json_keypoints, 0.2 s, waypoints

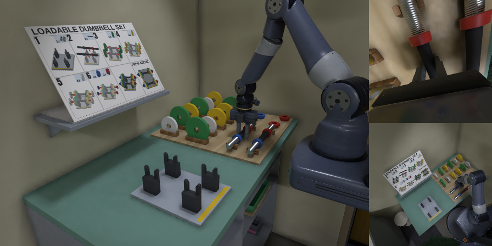R 424 -149 28, 0 1 -100, -100 0 0, 25. Base. Camera 29 863 517, 53 -76 -37, -83 -56 -3
{"arm": {"points": [423.8, -149.6, 147.5, 446.5, -148.8, 27.6, 401.8, -148.9, 27.5]}, "base": [0.0, 0.0, 0.000]}

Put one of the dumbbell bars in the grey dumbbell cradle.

{"arm": {"points": [424.2, -149.3, 150.8, 434.9, -148.6, 30.9, 414.4, -148.5, 30.8]}, "base": [-0.2, -0.2, 0.000]}
